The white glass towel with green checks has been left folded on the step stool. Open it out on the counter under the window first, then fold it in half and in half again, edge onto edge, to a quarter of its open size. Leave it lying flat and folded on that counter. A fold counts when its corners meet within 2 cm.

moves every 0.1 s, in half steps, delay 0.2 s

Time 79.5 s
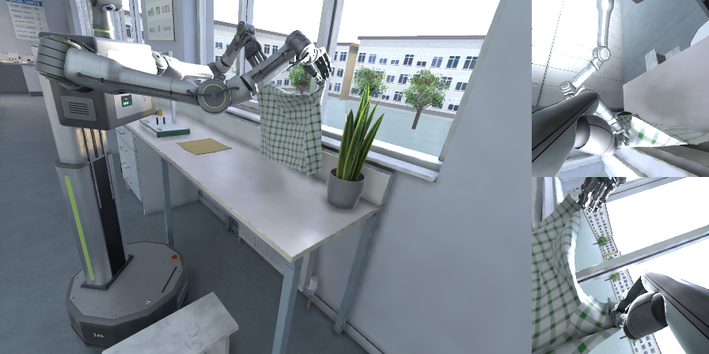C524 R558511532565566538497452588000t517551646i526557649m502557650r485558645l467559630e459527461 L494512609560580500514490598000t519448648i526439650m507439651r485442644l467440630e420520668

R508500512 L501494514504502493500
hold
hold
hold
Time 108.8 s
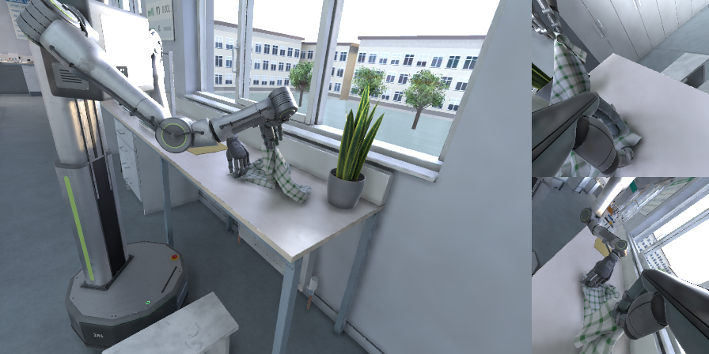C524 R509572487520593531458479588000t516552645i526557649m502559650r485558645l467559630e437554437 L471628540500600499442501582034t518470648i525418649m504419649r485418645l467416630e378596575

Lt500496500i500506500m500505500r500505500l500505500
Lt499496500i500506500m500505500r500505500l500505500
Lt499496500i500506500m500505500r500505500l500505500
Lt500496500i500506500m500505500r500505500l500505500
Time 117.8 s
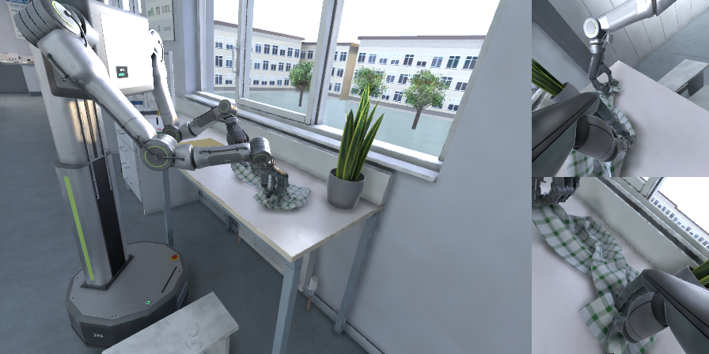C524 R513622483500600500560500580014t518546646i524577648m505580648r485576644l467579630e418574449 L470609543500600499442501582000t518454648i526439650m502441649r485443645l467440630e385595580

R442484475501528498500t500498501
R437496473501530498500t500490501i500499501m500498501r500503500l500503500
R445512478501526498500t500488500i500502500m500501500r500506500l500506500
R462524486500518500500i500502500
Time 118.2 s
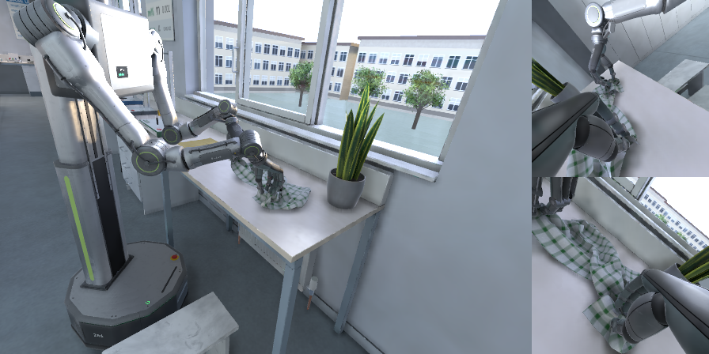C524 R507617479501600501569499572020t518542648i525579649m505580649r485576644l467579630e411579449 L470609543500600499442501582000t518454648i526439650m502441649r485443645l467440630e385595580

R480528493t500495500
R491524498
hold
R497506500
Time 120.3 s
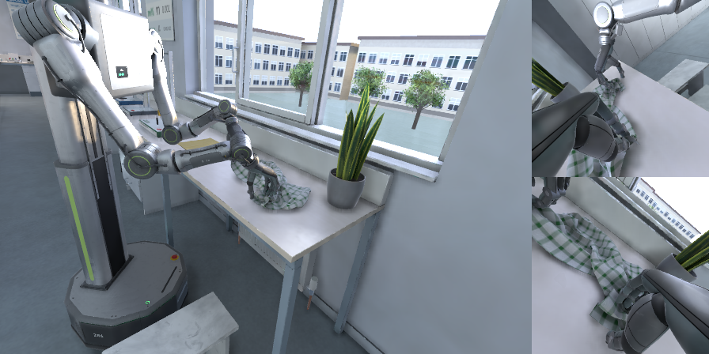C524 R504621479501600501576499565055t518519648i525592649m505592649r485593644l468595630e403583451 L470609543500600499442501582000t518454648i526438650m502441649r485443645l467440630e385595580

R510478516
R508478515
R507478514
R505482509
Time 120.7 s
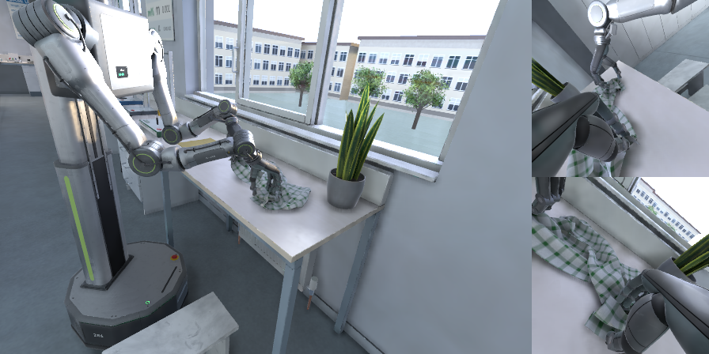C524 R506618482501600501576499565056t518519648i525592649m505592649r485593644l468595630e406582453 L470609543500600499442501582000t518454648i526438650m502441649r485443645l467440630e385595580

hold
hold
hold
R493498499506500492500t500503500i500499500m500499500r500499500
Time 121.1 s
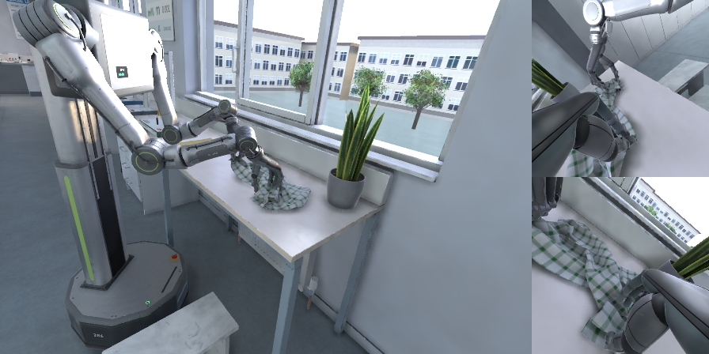C524 R507615484501600501576499565056t518519648i525592649m505592649r485593644l468595630e407581454 L470609543500600499442501582000t518454648i526438650m502441649r485443645l467440630e385595580

R490500499512500486500t500506500i500495500m500495500r500495500l500496500
R483504499519500477500t500509500i500492500m500492500r500492500l500493500
R483504499523500472500t500505500i500490500m500490500r500490500l500490500
R478508498527500468500t500504500i500496500m500495500r500496500l500497500
R478506498527500468500t500503500i500496500m500496500r500497500l500496500
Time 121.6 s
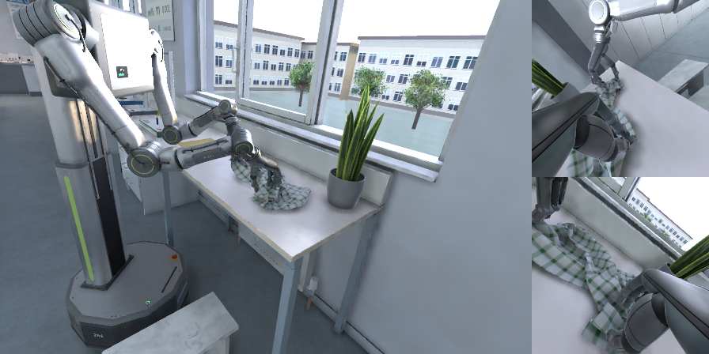C524 R506616485508599506576489564046t518524648i525588649m505588649r485588644l468592630e403583453 L470609543500600499442501582000t518454648i526438650m502441649r485443645l467440630e385595580

R478508498530500468500t500504500m500499500
R480508499528500469500t500503499i500499500m500499500
R483512499526500472500t501513497i499494499m500496499
R486516498519500477500t500501500i500501500m500499500
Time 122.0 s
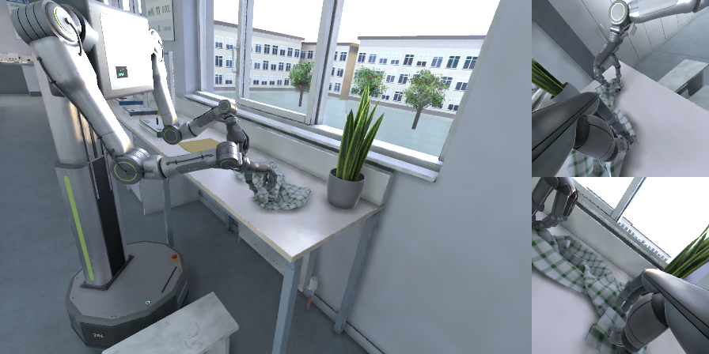C524 R504617485527594522571465561035t518529648i525581649m505581649r485583644l468585630e390589450 L470609543500600499442501582000t518454648i526438650m502441649r485443645l467440630e385595580

R490522499512500486500t500507499i500497500m500498500
R494526501t499494502i500503501m500502501
R497526500
R497520500
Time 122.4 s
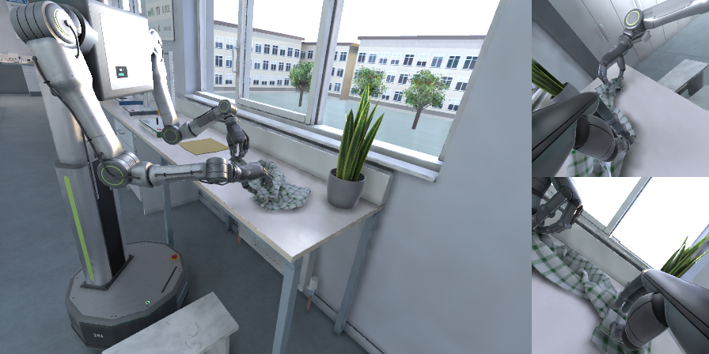C524 R502619485540585534565448556027t518535647i525580649m505580649r485582644l468585630e382592448 L470609543500600499442501582000t518454648i526438650m502441649r485443645l467440630e385595580

R498510499
hold
hold
R499498502
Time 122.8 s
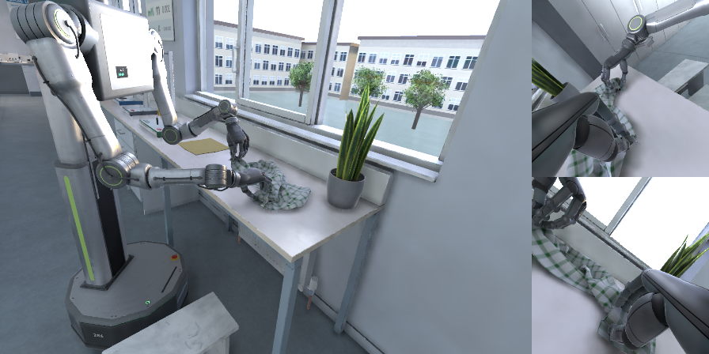C524 R502623485540585534565447555032t518531648i525581649m505581649r485582644l468585630e382593448 L470609543500600499442501582000t518454648i526438650m502441649r485443645l467440630e385595580

hold
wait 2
R497498500
hold
hold
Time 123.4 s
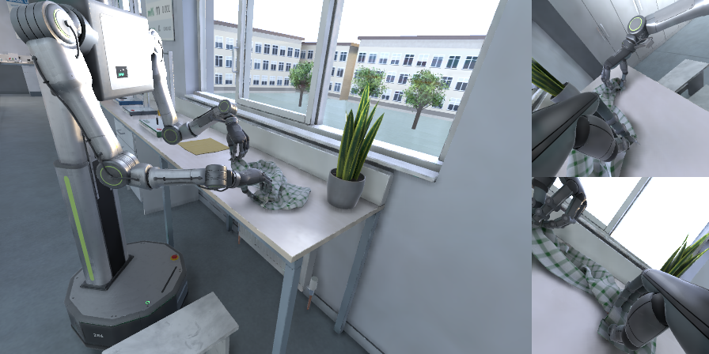C524 R502623485540585534565447555032t518531648i525581649m505581649r485582644l468585630e382593448 L470609543500600499442501582000t518454648i526438650m502441649r485443645l467440630e385595580

R497500500
R497502500
hold
hold
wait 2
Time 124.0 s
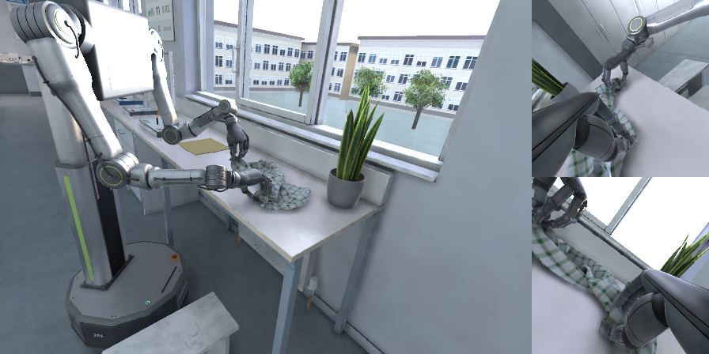C524 R502624486540585534565447555032t518531648i525581649m505581649r485582644l468585630e382593448 L470609543500600499442501582000t518454648i526438650m502441649r485443645l467440630e385595580

R497500500
hold
hold
hold
R498500499
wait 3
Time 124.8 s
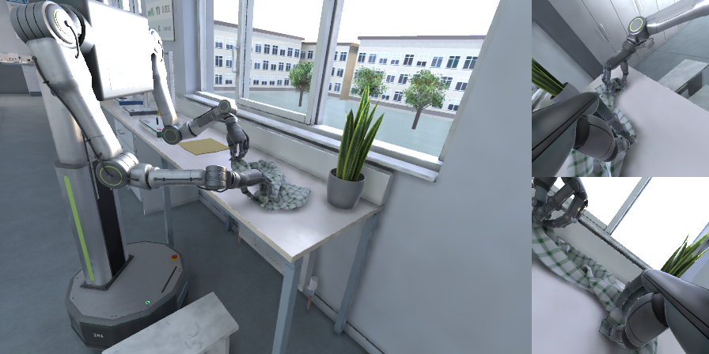C524 R502624486540585534565447555032t518531648i525581649m505581649r485582644l468585630e382593448 L470609543500600499442501582000t518454648i526438650m502441649r485443645l467440630e385595580

R499500502
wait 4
R494500495t501499500
R488500490
R477500484t501498500
R473498480t500497500
R470498477499500502500
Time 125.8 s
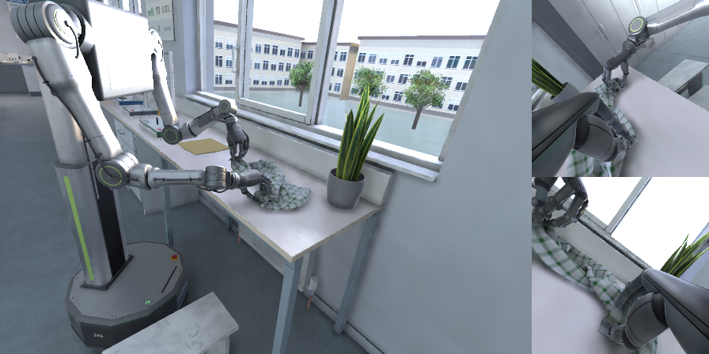C524 R501625485540585534565447555031t518532648i525581649m505581649r485582644l468585630e381593448 L470609543500600499442501582000t518454648i526438650m502441649r485443645l467440630e385595580

R472498477497500503500
R472500477492500509500
R474502478488500514500
R479502482487500515500
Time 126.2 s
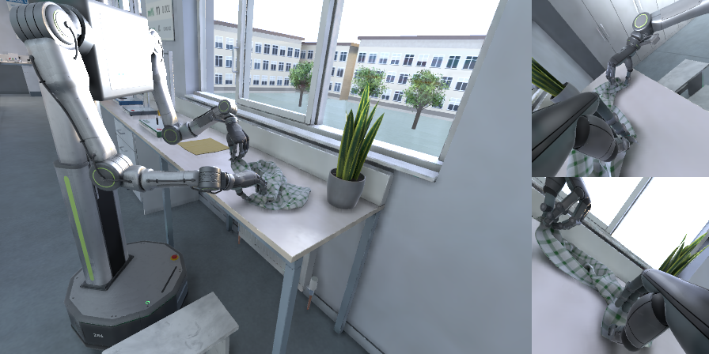C524 R497624481540585533565448556033t518530648i525581649m505581649r485582644l468585630e377594446 L469609543500600499442501582000t518454648i526438650m502441649r485443645l467440630e385595580

R482500487490500512500
R488500493494500508500t499497500
hold
hold
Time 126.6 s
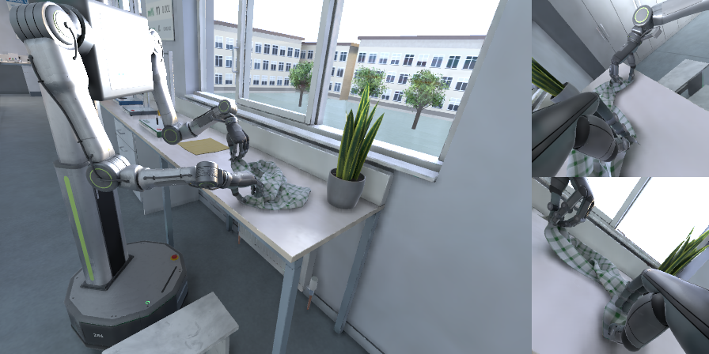C524 R492625478533590528569457559032t518531648i525581649m505581649r485582644l468585630e376594445 L470609543500600499442501582000t518454648i526438650m502441649r485443645l467440630e385595580

hold
R502500501495500506500t500497501
R503502503488500514500
R506504505482500521500
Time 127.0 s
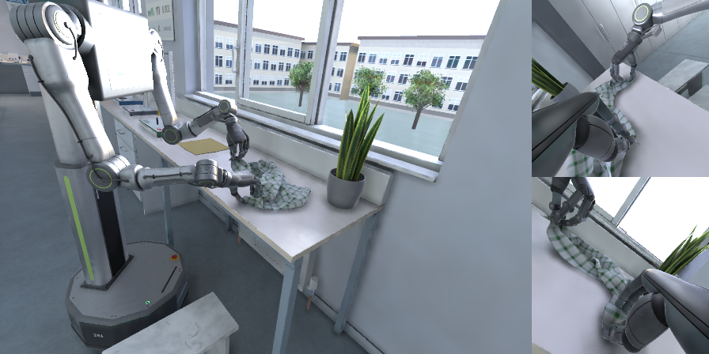C524 R492625477531591526570459559033t518530647i525581649m505581649r485582644l468585630e376594445 L470609543500600499442501582000t518454648i526438650m502441649r485443645l467440630e385595580

R506506505477500528500
R508506506474500531500
R506508505474500531500t499496501
R505506504477500528500
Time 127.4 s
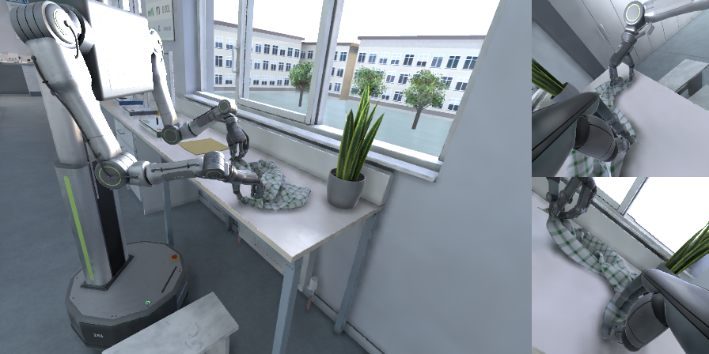C524 R492626477518597516574476563032t518531648i525581649m505581649r485582644l468585630e381593447 L470609543500600499442501582000t518454648i526438650m502441649r485443645l467440630e385595580

R503506503481500520500
R502504501487500513500t499496501
hold
hold
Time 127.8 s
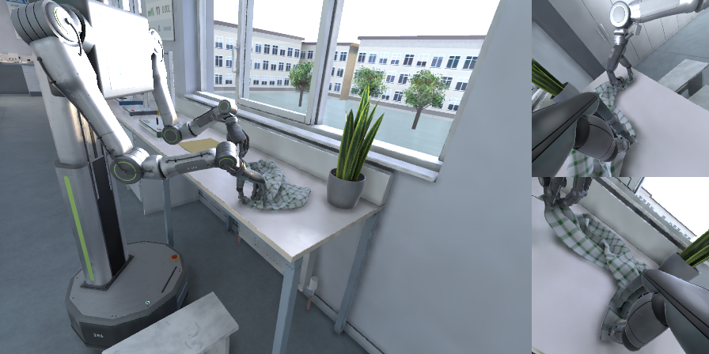C524 R493627478503600502576496565033t518530648i525581649m505581649r485582644l468584630e391589452 L470609543500600499442501582000t518454648i526438650m502441649r485443645l467440630e385595580

hold
Rt500501500i500498500m500498500r500499500l500499500
Rt500506500i500495500m500494500r500496500l500495500
Ri500494500
Rt501507500i500494500m500494500r500496500l500495500
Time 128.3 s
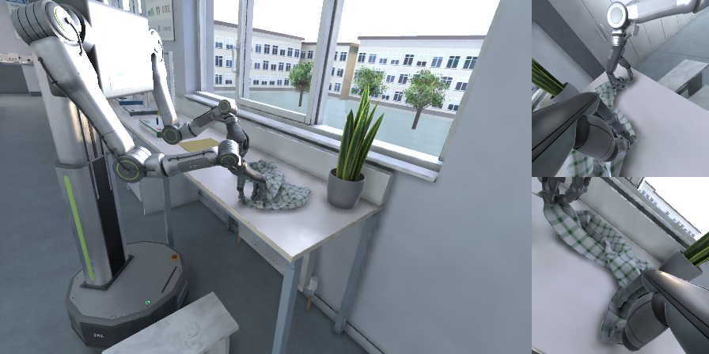C524 R493627478501600500576499565034t517529648i525581649m505581649r485582644l468584630e392588453 L470609543500600499442501582000t518454648i526438650m502441649r485443645l467440630e385595580

Rt501506500i500494500m500494500r500496500l500495500
Rt501506500i500494500m500494500r500496500l500494500
Rt500506500i500494500m500494500r500496500l500494500
R497500500t500506500i500494500m500494500r500496500l500494500
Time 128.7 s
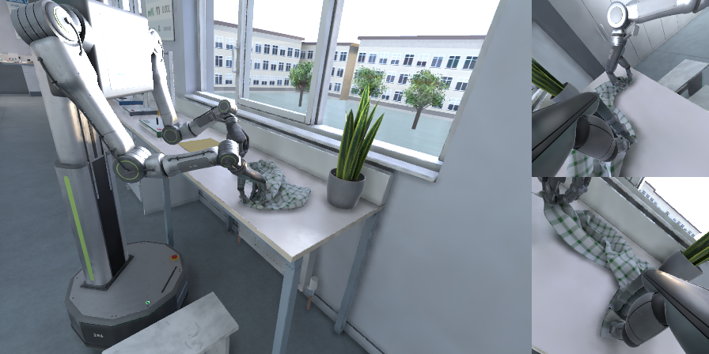C524 R493627478501600500576499565020t518535649i525574649m505573649r485577644l467578630e392588453 L470609543500600499442501582000t518454648i526438650m502441649r485443645l467440630e385595580

Rt500506500i500494500m500494500r500496500l500494500
Rt500507499i500494499m500494499r500496500l500494500
Rt500507499i500493499m500494499r500496500l500494500
Rt500507500i500494500m500494500r500496500l500494500
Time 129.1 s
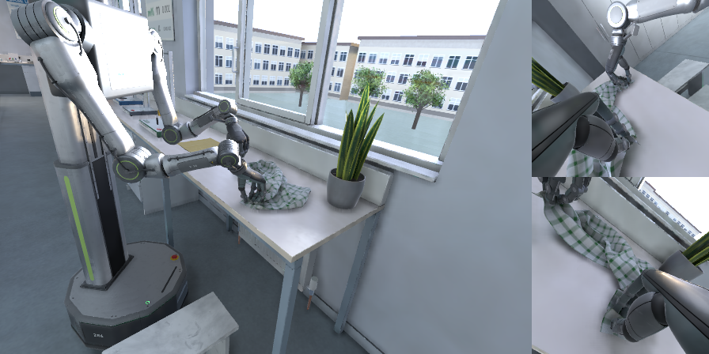C524 R493627478501600500576499565006t518542649i525567650m505566650r485572644l467570630e392588453 L470609543500600499442501582000t518454648i526438650m502441649r485443645l467440630e385595580

Rt500506500i500494500m500495500r500496500l500494500
Rt501504499i500496499m500498499r500495500l500495499
Rt502521493i499488496m501493497r500493500
Rt504536484i498481492m501489494r500492500
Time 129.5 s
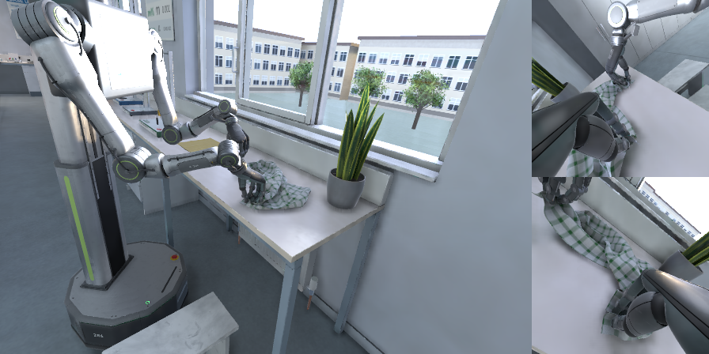C524 R493627478501600500576499565000t517545650i525563650m504561651r485567644l467563630e392589453 L470609543500600499442501582000t518454648i526438650m502441649r485443645l467440630e385595580

Rt506547477i497476489m501486493
hold
hold
Ri496474488m503488494
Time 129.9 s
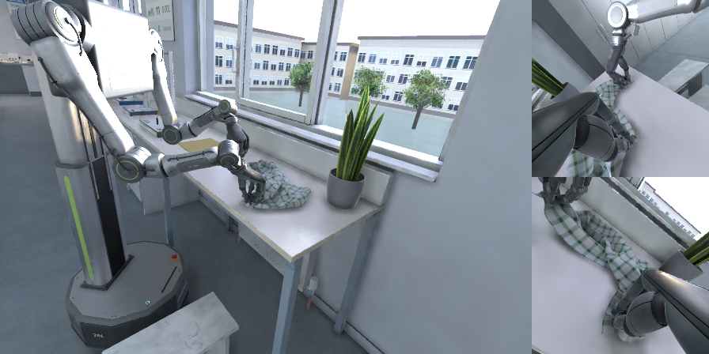C524 R493627478501600500576499565000t518546649i526561650m504559650r485559644l467560629e392589453 L470609543500600499442501582000t518454648i526438650m502441649r485443645l467440630e385595580

Rt505544477
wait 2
R498492499 L497496500
R498484499 L497492500
R500468500 L497488500
R500456500 L497484500
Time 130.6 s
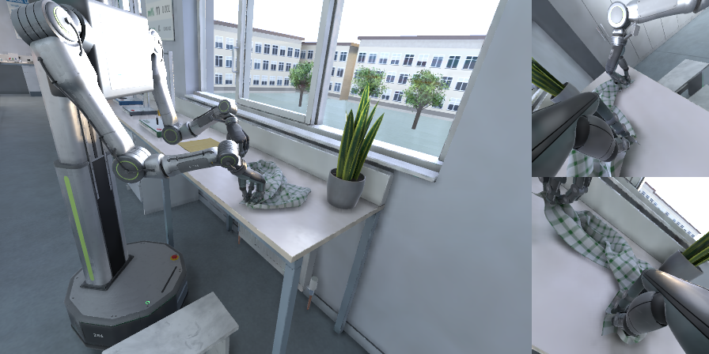C524 R493627478501600501576499565000t518548649i526561650m502557649r485557644l467560629e392589453 L470609543500600499442501582000t518454648i526438650m502441649r485443645l467440630e385595580

R503444500 L496480502
R508438499 L494476508
R523430498 L487470515
R534426497 L481466526
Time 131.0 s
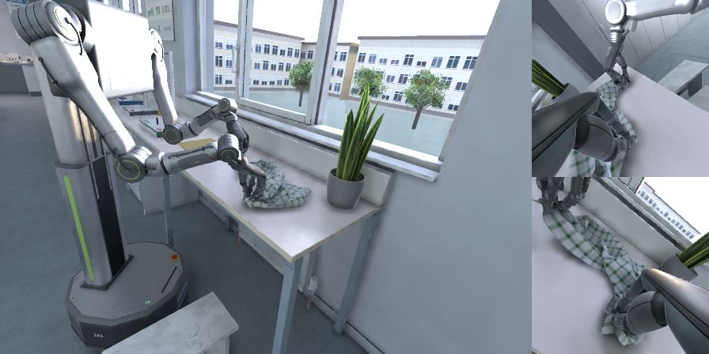C524 R493621478502600501576498565000t518548649i526561650m502557649r485557644l467560629e394588453 L469607543500600499442501582000t518454648i526438650m502441649r485443645l467440630e386594581

R544424495 L476464532
R548422496502500501500 L473462535
R549424494 L473462535
R546428494 L475464534
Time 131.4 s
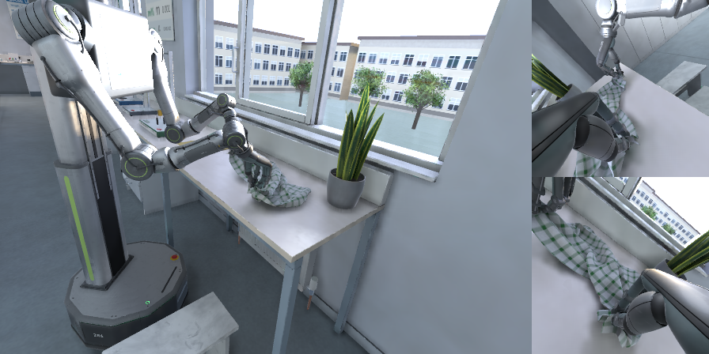C524 R498609477502600501576498565000t518548649i526561650m502557649r485557644l467560629e402584450 L467601547501600499442501582000t518454648i526438650m502441649r485443645l467440630e387594586

R535442495 L480472527
R525460495 L483480520
R513478497 L489488509
hold
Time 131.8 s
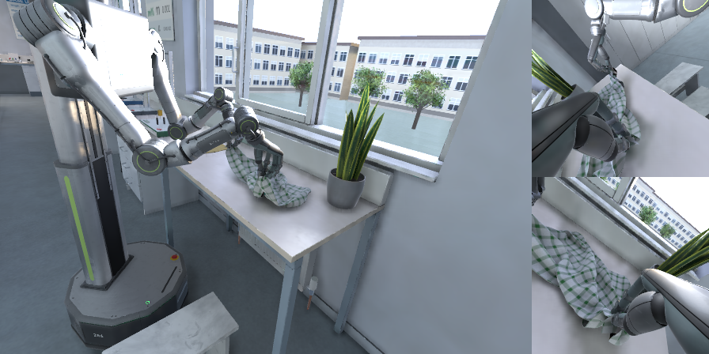C524 R507596476501600501576499565000t518548649i526561650m502557649r485557644l467560629e413577447 L463595553501600499442501582000t518454648i526438650m502441649r485443645l467440630e387593596

R498494499
hold
hold
hold
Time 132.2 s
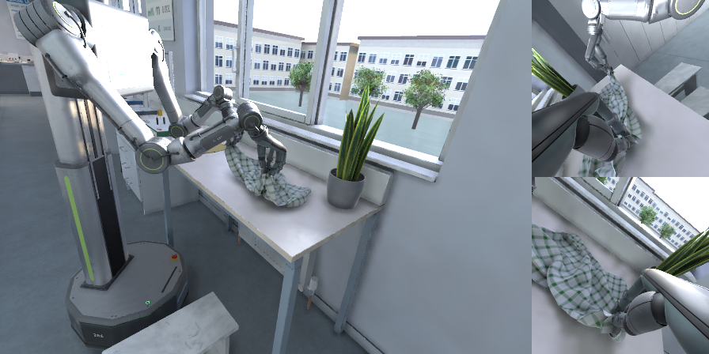C524 R509594476501600501576499565000t518548649i526561650m502557649r485557644l467560629e415576446 L462594555500600499442501582000t518454648i526438650m502441649r485443645l467440630e387592598

hold
R497500497
hold
hold
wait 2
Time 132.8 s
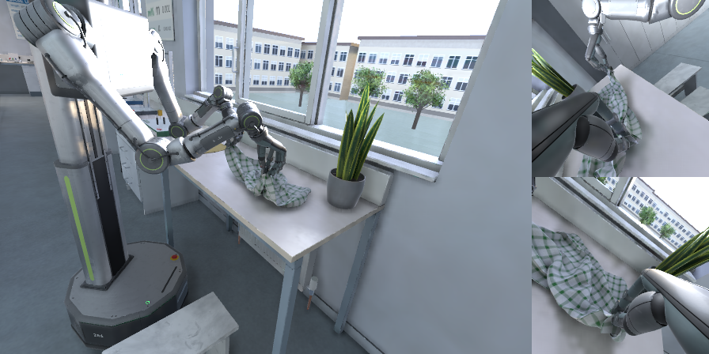C524 R509594476501600501576498565000t518548649i526561650m502557649r485557644l467560629e415576446 L462594555500600499442501582000t518454648i526438650m502441649r485443645l467440630e387592598

hold
R500490503503500497500 L497490503
R503480505505500494500 L498480509
R509462508509500489500 L502462517
R514448512512500486500 L502448525
R518436515514500483500 L504436532
R521430518515500482500 L505430535
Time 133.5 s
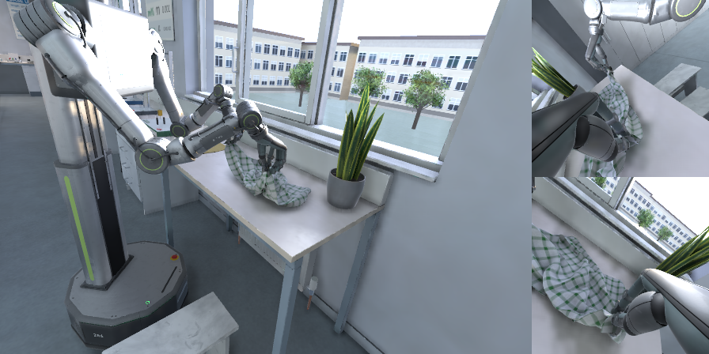C524 R510591477504600504576495565000t518548649i526561650m502557649r485557644l467560629e415576445 L462591556500600499442501582000t518454648i526438650m502441649r485443645l467440630e389591601

R523426519517500480500 L506426536502500501500
R526424519515500482500 L505424538
R530420523514500483500 L508420543502498501500
R537416528513500485500 L511414549
